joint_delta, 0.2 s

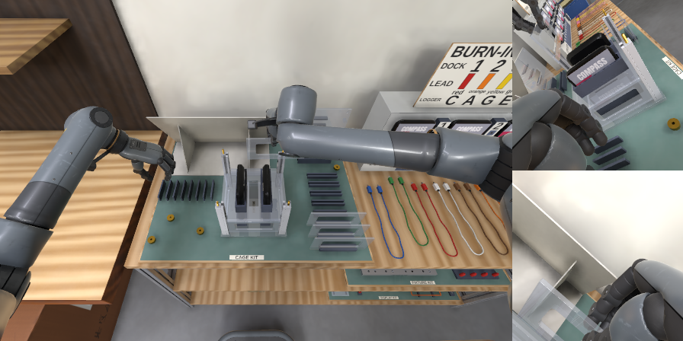R joints 64 51 -76 108 38 -66 76, 618 -56 297, 3 1 -100, 99 10 3, 1, tips 17 36 123, 24 54 125, 6 54 124, -13 51 121. L joints 22 43 -11 90 80 -87 -63, 554 287 211, -1 0 -100, -17 99 0, 33, tips 17 -22 124, 26 -71 124, 6 -71 124, -15 -71 121. Torso joints 885. Base. Head -1 52. Camera 126 -1 774, 62 -1 -78, -1 -100 0

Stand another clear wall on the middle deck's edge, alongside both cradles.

R529422487425503505500499t502517493i499488496m500498499r500497499 L498499500500499501499500t500500500i500501500m500500500r500500500 T502 B500500500
